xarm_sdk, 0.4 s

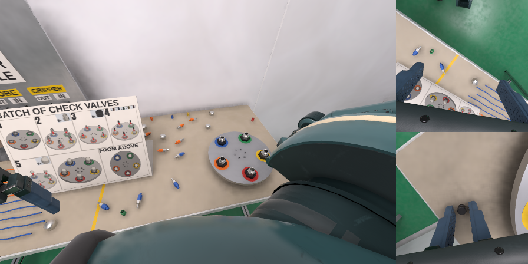R 183 -534 16, -1 0 -100, 64 76 0, 22. L 312 164 266, 0 0 -100, 0 100 0, 110. Base. Head -34 45. Camera 97 -46 532, 59 -40 -70, -56 -83 0
right.set_servo_cartesian([183.2, -533.9, 15.7, -179.9, -0.4, 139.9])
right.set_gripper_position(167)
left.set_servo_cartesian([312.1, 164.4, 266.0, -179.9, 0.0, -179.9])
left.set_gripper_position(850)
base.move(0.0, 0.0, 0.0)
head.move(-34.3, 44.7)

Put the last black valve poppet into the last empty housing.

right.set_servo_cartesian([183.3, -533.9, 15.8, -179.9, -0.4, 139.9])
right.set_gripper_position(69)
left.set_servo_cartesian([312.0, 164.4, 265.9, -180.0, 0.0, -179.9])
base.move(0.0, -0.1, 0.0)
